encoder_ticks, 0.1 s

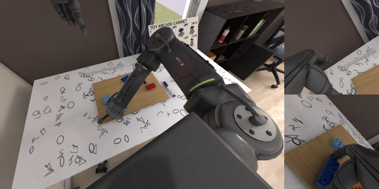R joints 93 21 -128 121 33 -73 122, 430 -50 733, 0 0 -100, 100 -2 0, 78, tips 13 -6 104, 20 85 105, 5 85 105, -8 33 56, -18 33 50. L joints 125 1 -99 68 91 -81 67, 562 -82 1120, 0 0 -100, -100 0 0, 81, tips 13 10 103, 18 -89 104, 3 -90 105, -11 -90 102, -24 -88 86. Torso joints 620. Base. Head -33 55. Camera 115 -40 1279, 48 -32 -82, -55 -84 0
3101,2290,593,3428,2429,1213,3436,78,13,-6,104,20,85,105,5,85,105,-8,33,56,-18,33,50,3469,2056,924,2820,3087,1126,2813,81,13,10,103,18,-89,104,3,-90,105,-11,-90,102,-24,-88,86,620,0,0,2048,1670,2669

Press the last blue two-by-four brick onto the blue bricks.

3101,2290,593,3429,2429,1213,3436,66,13,1,104,20,79,105,5,80,105,-8,33,56,-17,33,50,3469,2056,924,2820,3087,1125,2813,81,13,10,103,18,-89,104,3,-90,105,-11,-90,102,-24,-88,86,620,0,0,2048,1670,2669
